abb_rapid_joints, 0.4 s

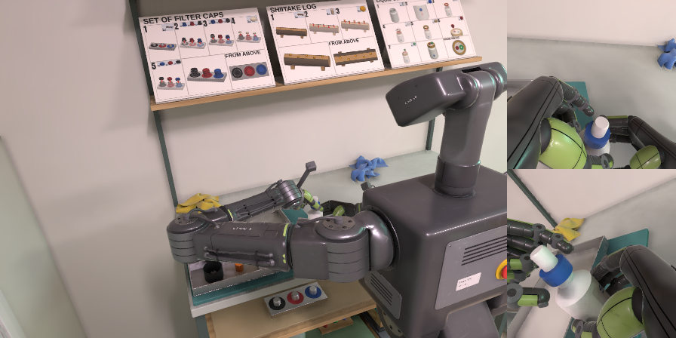R joints 24 27 -46 113 -147 34 -98, 454 60 80, 0 94 -34, 100 0 0, 43, tips 15 18 124, 20 75 125, 4 76 125, -12 74 121, -27 72 110. L joints 82 57 -90 129 41 -46 114, 455 67 147, 7 -71 -70, -99 -12 2, 34, tips 15 -13 125, 15 -80 126, 6 -44 74, -10 -40 66, -22 -40 59. Torso joints 406. Base. Camera -378 480 699, 88 -23 -41, -29 -95 -9
T_ROB_R: MoveAbsJ [24.5,27.0,-45.9,113.5,-146.6,34.4,-97.9], vmax, fine, tool0;
T_ROB_R: g_MoveTo 42.9;
T_ROB_R: Set_thumb [14.9,17.6,124.2];
T_ROB_R: Set_index [20.0,75.0,125.3];
T_ROB_R: Set_middle [4.5,76.0,125.1];
T_ROB_R: Set_ring [-11.8,74.5,121.3];
T_ROB_R: Set_little [-27.4,72.0,109.6];
T_ROB_L: MoveAbsJ [82.4,57.2,-90.0,129.5,41.4,-46.1,113.6], vmax, fine, tool0;
T_ROB_L: g_MoveTo 34.1;
T_ROB_L: Set_thumb [15.3,-12.8,124.7];
T_ROB_L: Set_index [15.4,-80.0,125.6];
T_ROB_L: Set_middle [6.4,-43.6,74.2];
T_ROB_L: Set_ring [-10.3,-40.1,65.8];
T_ROB_L: Set_little [-21.6,-39.5,59.0];
Set_torso [406.4];
Set_base [0.0,0.0,0.0];

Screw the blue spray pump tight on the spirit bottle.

T_ROB_R: MoveAbsJ [24.5,27.0,-45.9,113.5,-146.6,34.6,-97.9], vmax, fine, tool0;
T_ROB_R: g_MoveTo 27.9;
T_ROB_R: Set_thumb [15.6,40.4,119.2];
T_ROB_R: Set_index [19.8,62.3,122.7];
T_ROB_R: Set_middle [4.2,69.5,124.1];
T_ROB_R: Set_ring [-12.1,70.5,120.9];
T_ROB_R: Set_little [-27.4,71.8,109.5];
T_ROB_L: MoveAbsJ [93.2,47.8,-93.6,127.7,51.3,-64.1,107.6], vmax, fine, tool0;
T_ROB_L: g_MoveTo 34.4;
T_ROB_L: Set_thumb [15.4,-12.9,124.7];
T_ROB_L: Set_index [15.5,-80.8,125.6];
T_ROB_L: Set_middle [6.5,-43.7,74.3];
T_ROB_L: Set_ring [-10.3,-40.8,65.0];
T_ROB_L: Set_little [-21.4,-39.5,58.8];
Set_base [0.0,-0.1,0.0];
